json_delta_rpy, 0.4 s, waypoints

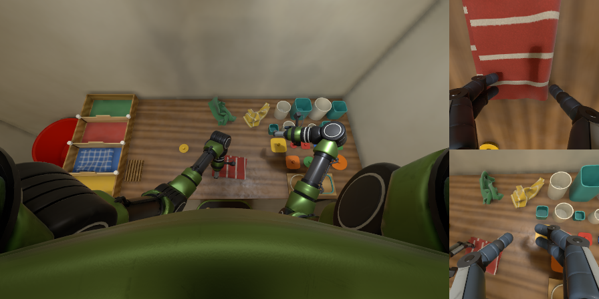R 461 -260 252, 53 20 -82, 21 -97 -10, 34, tips 0 -26 145, 12 25 147, -12 25 147. L 350 31 34, 3 0 -100, -98 20 -3, 80, tips 0 49 145, 12 -48 147, -12 -48 147. Base. Head 0 69. Camera 88 -1 986, 36 0 -93, 0 -100 0

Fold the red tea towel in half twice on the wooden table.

{"right": {"position": {"x": 0.3, "y": 0.0, "z": -0.1}, "thumb": {"thumb_x": 0.0, "thumb_y": -0.1, "thumb_z": 0.0}, "index": {"index_x": 0.0, "index_y": 0.8, "index_z": -0.4}, "middle": {"middle_x": 0.0, "middle_y": 0.3, "middle_z": -0.1}}, "left": {"position": {"x": 2.1, "y": -8.6, "z": 6.9}, "rotation": {"roll": 0.6, "pitch": -0.9, "yaw": -9.6}, "grip": 0.84, "thumb": {"thumb_x": 0.0, "thumb_y": 15.5, "thumb_z": 0.0}, "index": {"index_x": 0.0, "index_y": -15.1, "index_z": 0.0}, "middle": {"middle_x": 0.0, "middle_y": -14.4, "middle_z": 0.0}}, "base": {"forward": 0.1, "left": 0.1, "turn_left": 0.0}, "head": {"pan": 0.0, "tilt": -0.1}}
